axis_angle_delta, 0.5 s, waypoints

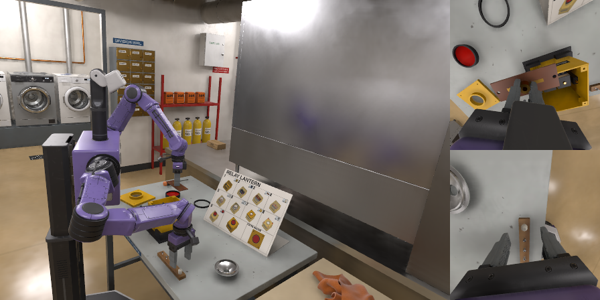R 346 -392 78, -1 0 -100, -86 -51 0, 63. L 409 84 195, 0 1 -100, -16 -99 -1, 21. Base. Camera 148 -1345 809, 33 90 -28, 95 -32 8

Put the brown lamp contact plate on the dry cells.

right position: 0.0 0.0 0.0; rotation: 0.74 -0.67 -0.06 0.1
left position: -5.8 -11.1 -2.1; rotation: -0.67 0.20 0.71 0.7; gripper: 0.0
base: 0.0 0.0 0.0
